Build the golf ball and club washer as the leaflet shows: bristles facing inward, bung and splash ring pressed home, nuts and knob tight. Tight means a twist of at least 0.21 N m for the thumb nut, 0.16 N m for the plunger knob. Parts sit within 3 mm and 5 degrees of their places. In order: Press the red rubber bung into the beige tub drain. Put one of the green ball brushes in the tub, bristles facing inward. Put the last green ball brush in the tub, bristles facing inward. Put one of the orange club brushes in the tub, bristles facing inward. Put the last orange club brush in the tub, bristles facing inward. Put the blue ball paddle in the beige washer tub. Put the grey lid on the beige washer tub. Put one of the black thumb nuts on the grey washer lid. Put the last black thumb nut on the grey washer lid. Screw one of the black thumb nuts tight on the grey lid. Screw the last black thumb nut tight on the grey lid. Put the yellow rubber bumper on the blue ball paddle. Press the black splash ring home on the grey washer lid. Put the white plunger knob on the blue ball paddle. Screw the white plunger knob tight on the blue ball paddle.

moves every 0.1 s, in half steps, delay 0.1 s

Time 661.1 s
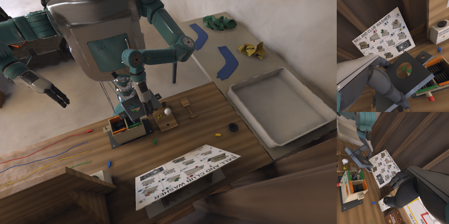C559 R398621335518598489583479449035t515522624i524571625m506572625e301591375 L463654352484598508443484581096t515512623i521394624m504396625e512620408

L408490462484526479500e432458447
L417498466485524481500e434472460
L444516479491518487500e455496478
R500500500 L475530491e478510493
L495526498499502498500
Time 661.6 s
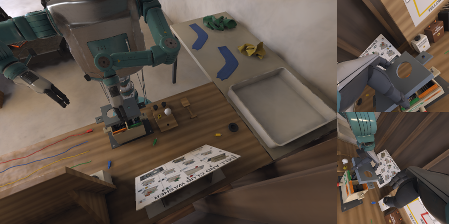C559 R398621335518598489583479449035t515522624i524571625m506572625e301592375 L443655344501600500460501592096t515512623i521394624m504396625e499615399

L500510500t500493502m500505500
L500500500498500501500
L500500500
hold
hold
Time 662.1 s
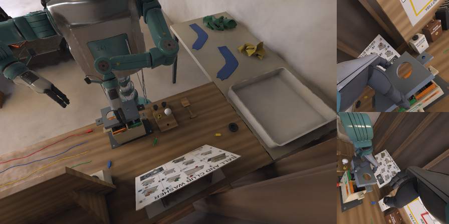C559 R398621335519598489583479449035t515522624i524571625m506572625e301592375 L443657343501600499460502592096t515513623i521395624m504397625e498616399

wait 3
L501508502502500499500
L502514504501500497500
L501516502
L501514502
L503512501
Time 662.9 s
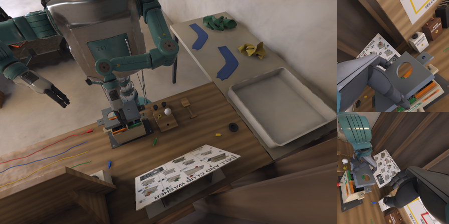C559 R398621335518598489583479449035t515522624i524571625m506572625e301592375 L443660344502600499460501592096t515513623i521395624m504397625e498618400

L503510501
L500510500
L498512501
L498514501
L500514500
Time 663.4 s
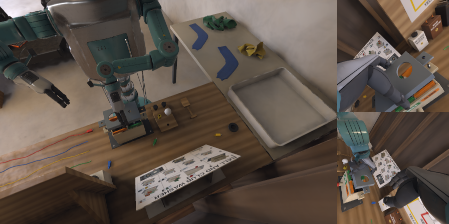C559 R398621335518598489583479449035t515522624i524571625m506572625e301592375 L444663344502600499460502592096t515513623i521395624m504397625e498619400

hold
L500502500
L500500500
hold
hold
L500512500
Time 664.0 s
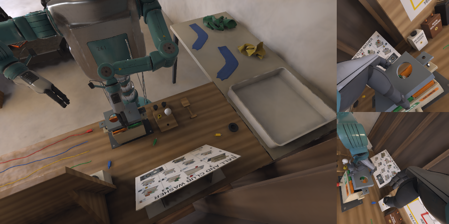C559 R398621335518598489583479449035t515522624i524571625m506572625e301592375 L444665344502600499460502592096t515513623i521395624m504397625e498620400

L501526502
L501532502
L500526500
L500516500
hold
